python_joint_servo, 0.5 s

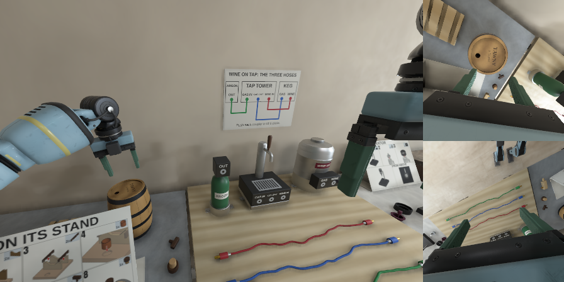R joints 6 137 50 108 -39 96 -132, 355 -247 438, 0 0 -100, 0 100 0, 110. L joints 121 33 -76 57 -93 102 53, 640 301 298, 12 -6 -99, 46 -88 11, 72. Torso joints 450. Base. Camera 182 0 565, 94 0 -34, 0 -100 0
right.servo_j([0.101, 2.396, 0.875, 1.877, -0.681, 1.669, -2.299])
right.gripper.move(0.110)
left.servo_j([2.107, 0.575, -1.332, 1.000, -1.623, 1.785, 0.916])
left.gripper.move(0.072)
torso.move(0.450)
base.move(0.000, 0.000, 0.000)

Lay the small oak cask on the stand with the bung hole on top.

right.servo_j([0.101, 2.398, 0.876, 1.878, -0.679, 1.668, -2.298])
left.servo_j([2.100, 0.398, -1.403, 0.600, -1.684, 1.800, 0.812])
